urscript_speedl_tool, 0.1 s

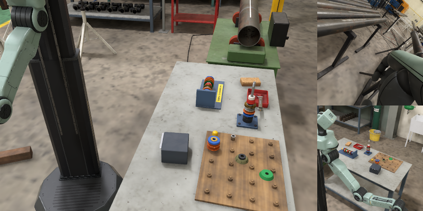R -707 737 457, -2 100 -5, -5 -5 -100, 29, tips 22 23 129, 22 90 131, 8 52 90, -14 48 80. Base. Camera 894, -1 56 83, 100 2 0

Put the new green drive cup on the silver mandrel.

speedl(in_tool([0.000, 0.000, 0.000, 0.00, 0.00, 0.00]), a=5)
rq_move(191)
set_thumb([0.000, 0.000, 0.000])
set_index([0.000, 0.000, 0.000])
set_middle([0.000, 0.000, 0.000])
set_ring([0.000, 0.000, 0.000])
set_base([0.065, 0.000, 0.01])
